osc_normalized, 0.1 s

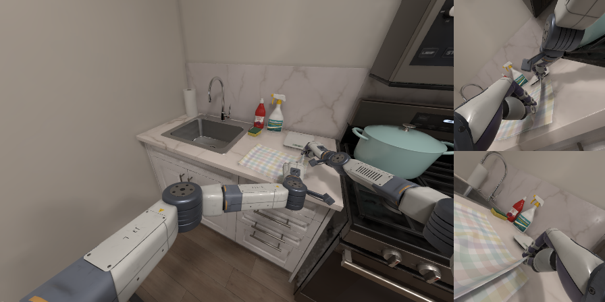R 829 -373 960, 61 10 -79, 77 13 62, 0, tips 14 41 125, 22 51 126, 3 50 125, -13 47 121, -28 49 109. L 648 -264 959, 57 -22 -79, -74 28 -61, 0, tips 15 -40 126, 23 -50 126, 5 -49 127, -13 -47 122, -27 -49 109. Base. Head 3 33. Camera 139 5 1410, 84 4 -54, 5 -100 0

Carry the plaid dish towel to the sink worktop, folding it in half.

[-0.006, -0.013, -0.013, 0.000, 0.000, 0.000, 1.00, 0.000, 0.000, 0.000, 0.000, 0.000, 0.000, 0.000, 0.000, 0.000, 0.000, 0.000, 0.000, 0.000, 0.000, 0.000, -0.005, -0.005, -0.014, 0.000, 0.000, 0.000, 1.00, 0.000, 0.000, 0.000, 0.000, 0.000, 0.000, 0.000, 0.000, 0.000, 0.000, 0.000, 0.000, 0.000, 0.000, 0.000, 0.000, 0.000, 0.000, 0.000, 0.000]
